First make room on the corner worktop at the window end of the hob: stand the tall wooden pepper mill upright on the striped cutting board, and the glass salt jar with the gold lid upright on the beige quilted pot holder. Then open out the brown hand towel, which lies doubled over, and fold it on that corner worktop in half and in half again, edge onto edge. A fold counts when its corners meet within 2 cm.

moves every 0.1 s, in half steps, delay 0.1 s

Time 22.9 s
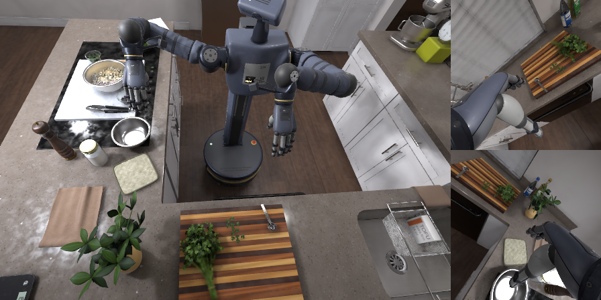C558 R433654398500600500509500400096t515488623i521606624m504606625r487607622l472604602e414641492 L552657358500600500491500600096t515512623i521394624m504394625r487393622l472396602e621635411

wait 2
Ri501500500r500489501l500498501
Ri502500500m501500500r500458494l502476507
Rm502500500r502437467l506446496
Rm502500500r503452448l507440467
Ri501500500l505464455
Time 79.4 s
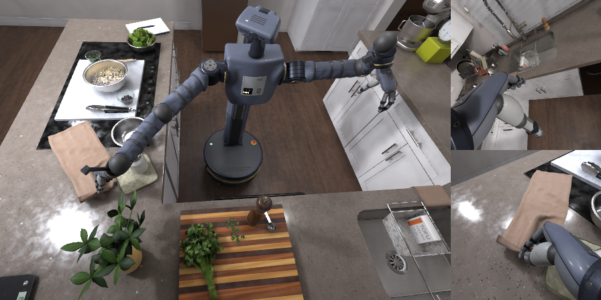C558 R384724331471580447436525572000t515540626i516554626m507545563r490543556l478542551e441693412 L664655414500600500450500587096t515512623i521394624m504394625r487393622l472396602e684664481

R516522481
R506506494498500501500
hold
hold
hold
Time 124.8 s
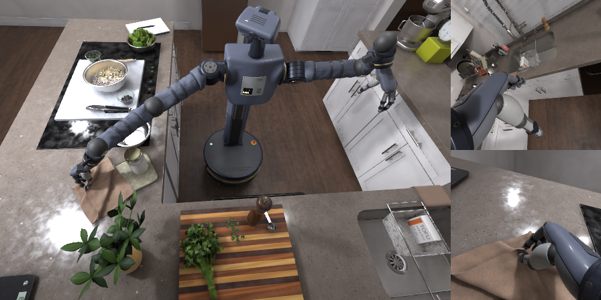C558 R363732339506590458401509506000t515537625i516555626m506543574r490540566l479539559e428697427 L664655414500600500450500587096t515512623i521394624m504394625r487393622l472396602e684664481

Rt500506499i501493498
Rt500509499i501493498
Rt500507498i501494498
Rt501515495i502485495m500500498r500500498l500500499
Rt502522490i504476490m500500497r500500497l500500497
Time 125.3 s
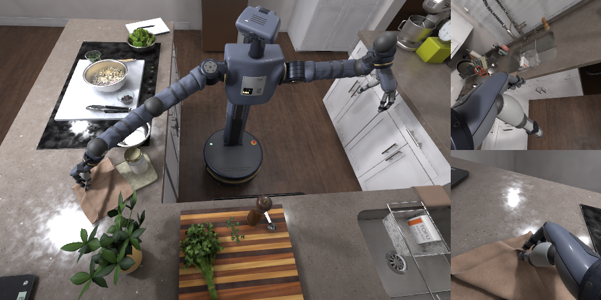C558 R363732339506590458401509506000t515539626i516555627m506543574r490540566l479539559e428697427 L664655414500600500450500587096t515512623i521394624m504394625r487393622l472396602e684664481

Rt503525489i505474488m500500497l501500497
Ri505475489m500500497r500500497
Rm500500497r500500497l501501498
Rm500500497l500500498
Rm500500497r500500497l500500498
Rm500500497l500500498
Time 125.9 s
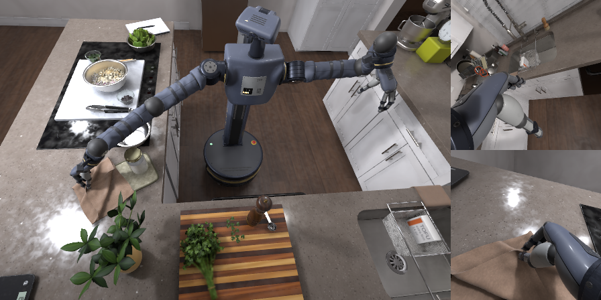C558 R363732339506590458401509506000t515539625i516553626m506543568r490540561l479540555e428697427 L664655414500600500450500587096t515512623i521394624m504394625r487393622l472396602e684664481

Rm500500497r500500497l500501498
Rm500500497l500501498
Rm500501498r499501498
Rm500501498l500501499
Rm500501499l500501499
Rr500501499
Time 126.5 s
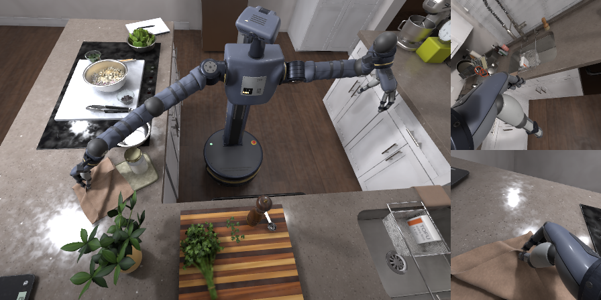C558 R363732339506590458401509506000t515539625i516553626m506545563r490542556l478542551e428697427 L664655414500600500450500587096t515512623i521394624m504394625r487393622l472396602e684664481

hold
Rr500502499
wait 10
R513480499502496496500
R528460497506494494500
R534452498506494494500
R532458499506494494500
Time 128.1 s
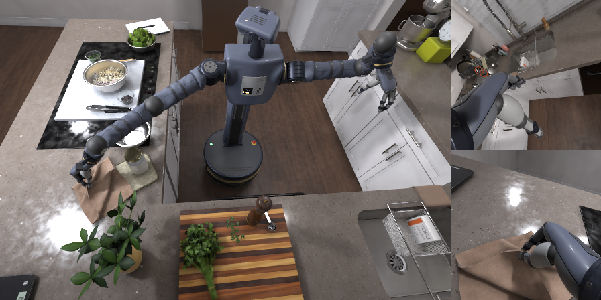C558 R368725338510591461401512503000t515539625i516553626m506545563r490543556l478542551e427695426 L664655414500600500450500587096t515512623i521394624m504394625r487393622l472396602e684664481

R521474499504496495500
hold
R500500500
hold
hold
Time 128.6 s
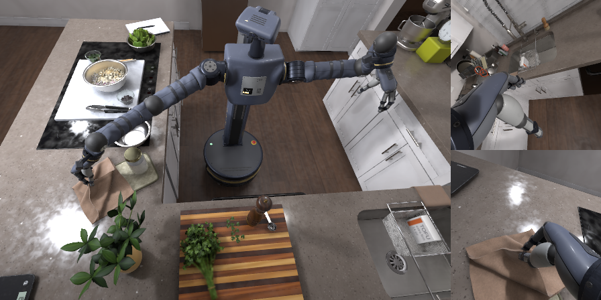C558 R371722338512592462401514501000t515539625i516553626m506545563r490543556l478542551e428694426 L664655414500600500450500587096t515512623i521394624m504394625r487393622l472396602e684664481

hold
R522492498501498497500
R549484496504496495500
R571478494506494494500
R581480495507492493500
R581500495509492492500
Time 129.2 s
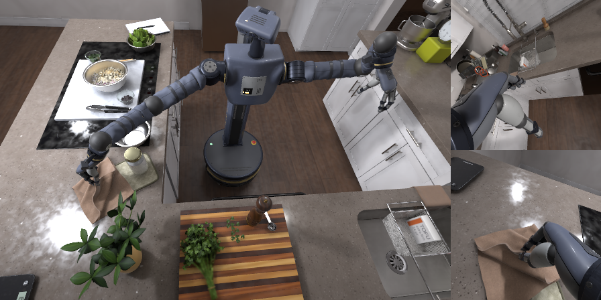C558 R380719338516592465401516499000t515539625i516553626m506545563r490543556l478542551e427695426 L664655414500600500450500587096t515512623i521394624m504394625r487393622l472396602e684664481

R574522495508492490500
R561540493508492490500e504518500
R548548494507492493500e503516501
R542548496507492493500
R537540496506494494500
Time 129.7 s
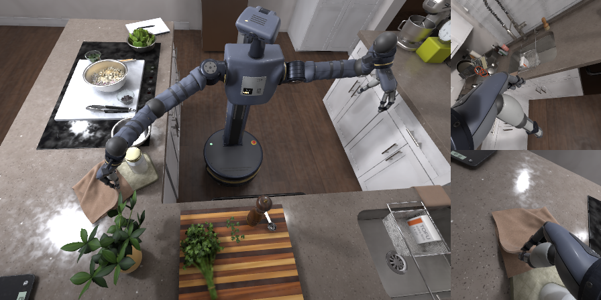C558 R398725336524593473403523494000t515539625i516553626m506545563r490543556l478542551e428700427 L664655414500600500450500587096t515512623i521394624m504394625r487393622l472396602e684664481

R522524498
R509508499
hold
hold
hold
hold
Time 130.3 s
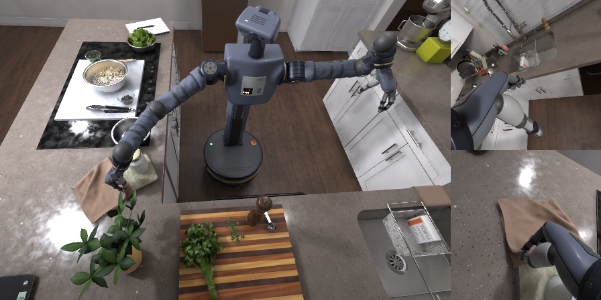C558 R404731336527593476404526492000t515539625i516553626m506545563r490543556l478542551e429702426 L664655414500600500450500587096t515512623i521394624m504394625r487393622l472396602e684664481

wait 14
R504502500502500496500
R509506499506502494500
R511508498506502491500
R509506499506502494500t502525490i504477490
R505504501502502496500t502517493i503485493m500500502r500499502l500499501
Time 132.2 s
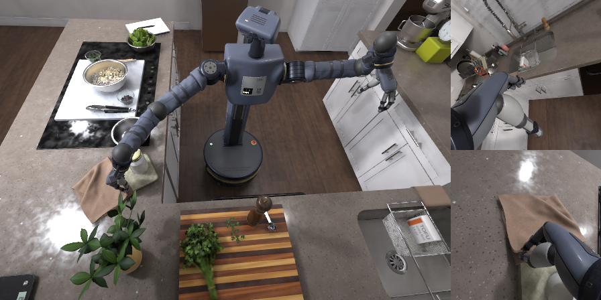C558 R405732336531593479405531494000t515539625i516553626m506545563r490543556l478542551e431702424 L664655414500600500450500587096t515512623i521394624m504394625r487393622l472396602e684664481

Rt500502497i500500498m500499507r500499504l501499503
Rt499491499i498511499m500499507r500497507l501498507
Rt499489500i498512499m500500506r500498507l500499504
Rt500489501i499512500m500501504r500499505
Rt500496500i499505500m500500502l500500502
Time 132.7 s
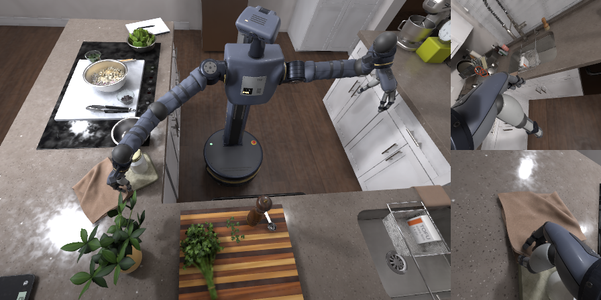C558 R406733336532592479405532495008t515530624i515563625m506544571r490540564l478540557e431702424 L664655414500600500450500587096t515512623i521394624m504394625r487393622l472396602e684664481

Ri499500501m500500502r500500502
Ri500499501r500500501
Rt501505500i501498500l501499501
Rt501510498i501494498m500500498r500500498l501500499
Rt501508499m500500497r500500497l501500497
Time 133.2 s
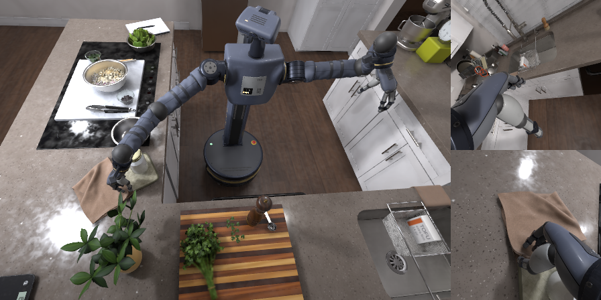C558 R406732336532592479405531495008t515531624i516565625m506544574r490540566l479539559e431702424 L664655414500600500450500587096t515512623i521394624m504394625r487393622l472396602e684664481

Rt500503499i500499499m500500497r500500497
Rt499492501i499504501m500500502r500500502l500500502
Rm500500502r500500502
Rm500500502r500500502l500500502
Rm500500501l500500501
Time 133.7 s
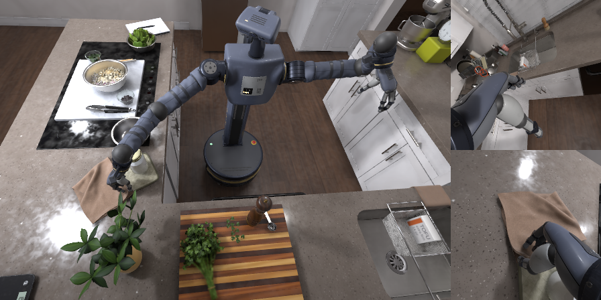C558 R406732336532592479405531495011t515529624i515565625m506544573r490540566l479539559e431702424 L664655414500600500450500587096t515512623i521394624m504394625r487393622l472396602e684664481

hold
hold
R502476499499502498500t500498500i500503500
R500452500497506499500
R485440502492510502500
R462446507486512508500
